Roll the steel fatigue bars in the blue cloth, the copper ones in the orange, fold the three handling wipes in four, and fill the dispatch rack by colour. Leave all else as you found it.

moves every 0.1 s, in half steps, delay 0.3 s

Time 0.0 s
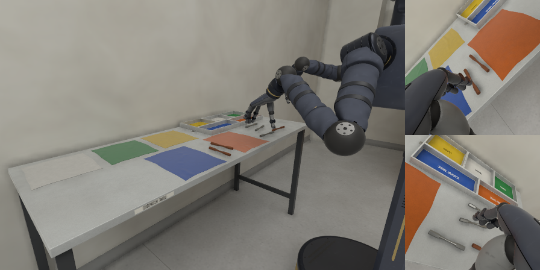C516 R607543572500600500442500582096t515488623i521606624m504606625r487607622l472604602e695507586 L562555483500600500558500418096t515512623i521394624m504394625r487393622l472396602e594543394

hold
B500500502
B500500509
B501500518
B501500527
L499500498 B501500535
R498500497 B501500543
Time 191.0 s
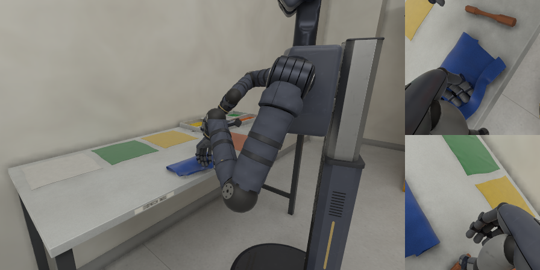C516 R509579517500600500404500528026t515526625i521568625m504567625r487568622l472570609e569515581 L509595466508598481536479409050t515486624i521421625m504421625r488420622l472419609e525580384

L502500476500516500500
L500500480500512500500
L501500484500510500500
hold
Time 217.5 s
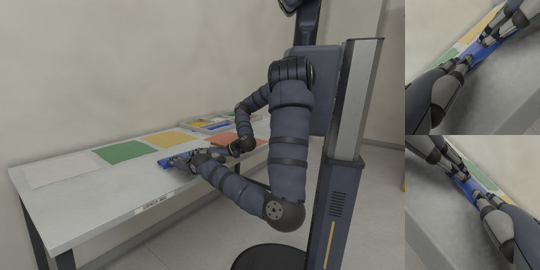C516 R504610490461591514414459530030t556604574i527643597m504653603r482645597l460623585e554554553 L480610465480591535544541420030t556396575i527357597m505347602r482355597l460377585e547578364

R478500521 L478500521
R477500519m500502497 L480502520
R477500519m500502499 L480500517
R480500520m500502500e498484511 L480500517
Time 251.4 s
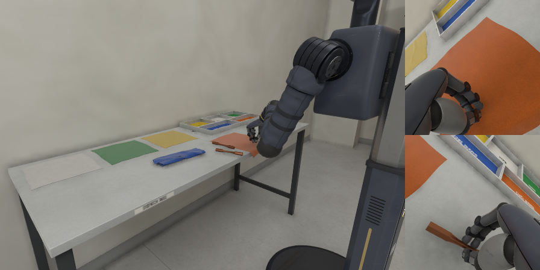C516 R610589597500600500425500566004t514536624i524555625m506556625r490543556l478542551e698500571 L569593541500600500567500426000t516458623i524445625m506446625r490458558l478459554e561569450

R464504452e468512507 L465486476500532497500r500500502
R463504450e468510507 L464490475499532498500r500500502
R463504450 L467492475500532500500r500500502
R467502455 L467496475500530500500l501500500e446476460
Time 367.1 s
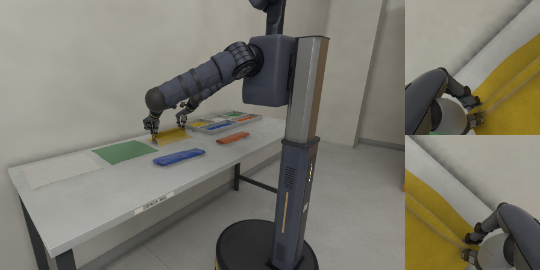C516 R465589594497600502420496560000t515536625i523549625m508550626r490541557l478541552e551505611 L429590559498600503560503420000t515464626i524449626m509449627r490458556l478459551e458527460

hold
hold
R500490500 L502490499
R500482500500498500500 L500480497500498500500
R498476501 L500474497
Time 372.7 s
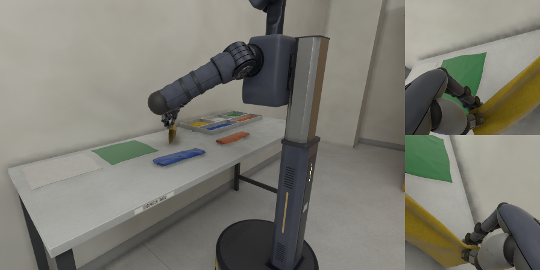C516 R453574595493600499402493483000t515536625i523549625m508550626r490543556l478542551e555506614 L454574545493600501599507489000t514464625i524449626m509449627r490457556l478459551e460531465

R523522501 L522524499500500503500
R520520500500500503500 L519522499
R514516499 L516516501501500502500
R510510500 L510510500
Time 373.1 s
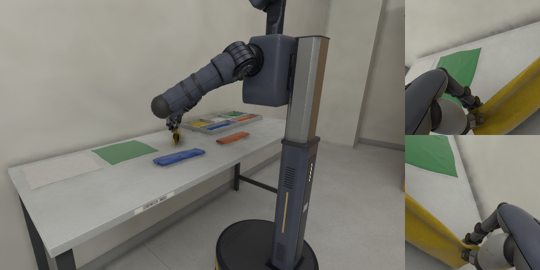C516 R458580595491600498402491483000t515536625i523549625m508550626r490543556l478542551e559507617 L460580546491600501599509489000t514464625i524449626m509449627r490457556l478459551e462535466

hold
R500500500
hold
hold
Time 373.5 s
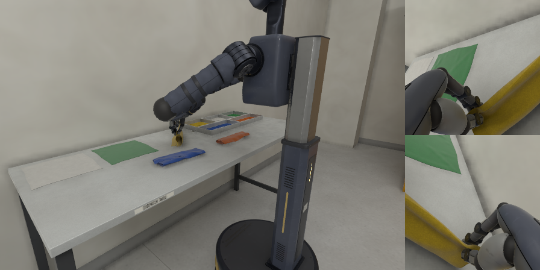C516 R461583596490599498402489483000t515536625i523549625m508550626r490543556l478542551e562509619 L463584546490599501599510489000t514464625i524449626m509449627r490457556l478459551e464537467

R507502500 L509502498500498500500
R513504500500498500500 L519504499500496500500
R518504501500496500500 L526504501500496503500
R521506502498496501500 L528504501500496503500
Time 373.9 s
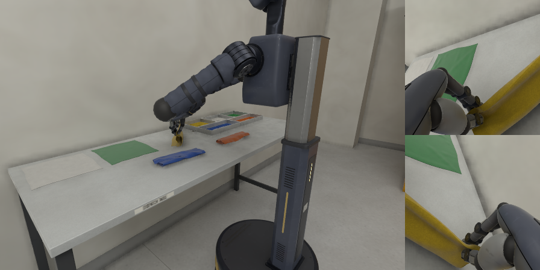C516 R461583596490599498402489483000t515536625i523549625m508550626r490543556l478542551e562509619 L463584546490599501599510489000t514464625i524449626m509449627r490457556l478459551e464537467

R524506502500494503500 L530506500500496500500
R523506501 L533508501500496500500
R523508501500496500500 L533508501498494501500
R523508501500494500500 L532508499498494501500e508512521
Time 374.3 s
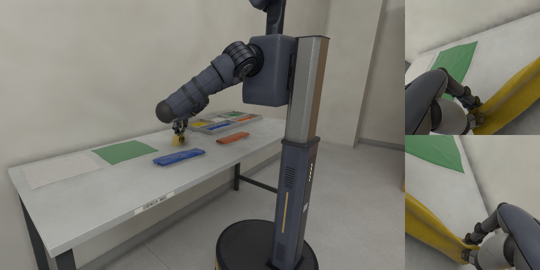C516 R465584596489599498402489481000t515536625i523549625m508550626r490543556l478542551e565509621 L468585546488599501599512492000t514464625i524449626m509449627r490457556l478459551e465540470

R521508502500494500500 L531508502500496500500e498498524
R521508502498494501500 L530508503500496500500e475460543
R520510500 L527510500500494500500e466442555
R518512501500496500500 L526510501500494500500e473448555
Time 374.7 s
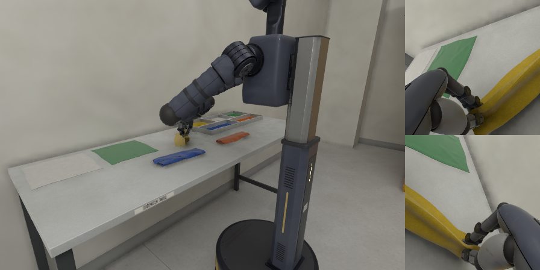C516 R470586596488599498403488477000t515536625i523549625m508550626r490543556l478542551e569510623 L475586546488599500599512496000t514464625i524449626m509449627r490457556l478459551e468544474

R517512500500494500500 L526512501498494501500e486462552
R517510500498494501500 L526512501498494501500e494470549
R519512499500494503500 L527514500500496500500e499476546
R517514500501494502500 L526514501500496500500e502480543
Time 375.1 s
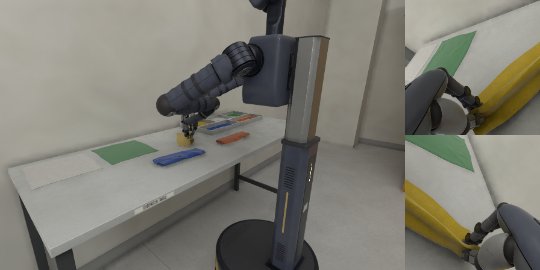C516 R474588596488599497404488474000t515536625i523549625m508550626r490543556l478542551e572511625 L481589546487599500599513500000t514464625i524449626m509449627r490457556l478459551e463535484

R516514501500496500500 L524514502498496501500e507488540
R516514501500496500500 L521512502500496500500e508490534
R513512500500496500500 L518510501500496500500e507494527
R510508500500496500500 L517508500500496500500e508498521
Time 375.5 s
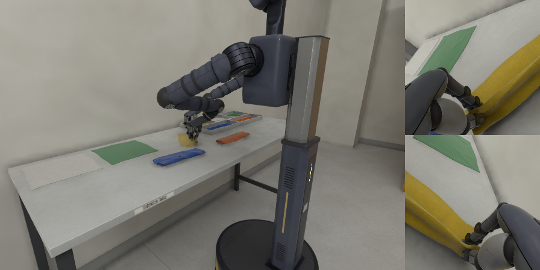C516 R478591596487599496406486469000t515536625i523549625m508550626r490543556l478542551e575512626 L486592547486599500599514504000t514464625i524449626m509449627r490457556l478459551e462529494

R504504499 Le505498514
R502502499
L500500500
hold
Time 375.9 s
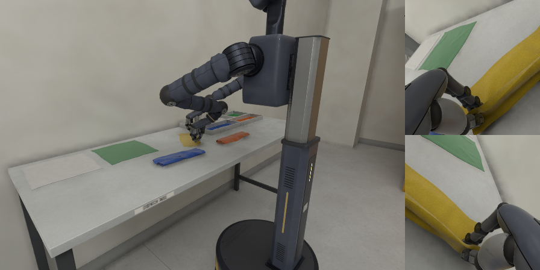C516 R481593596487599496407486467000t515536625i523549625m508550626r490543556l478542551e577513626 L491594547486599499599514507000t514464625i524449626m509449627r490457556l478459551e464528501

L500500500498500501500
R501498502500500503500 L503500500498500504500e503486520
R503498500498500504500 L506500501499500508500e506472542
R503500500498500507500 L508498501500500513500e513462558
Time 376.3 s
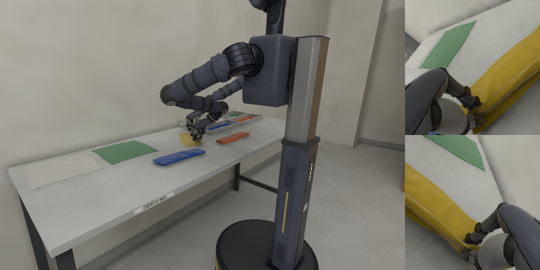C516 R481594596487599496407486466000t515536625i523549625m508550626r490543556l478542551e577514626 L491594547486599499599514507000t514464625i524449626m509449627r490457556l478459551e464528501

R504500502496500508500 L507498500497500517500e520458567
R504500502496500508500 L506496501497500520500e528462569
R503500500497500510500 L506496501499500518500e534464567
R503498500497500510500 L507498500499500518500e536466563
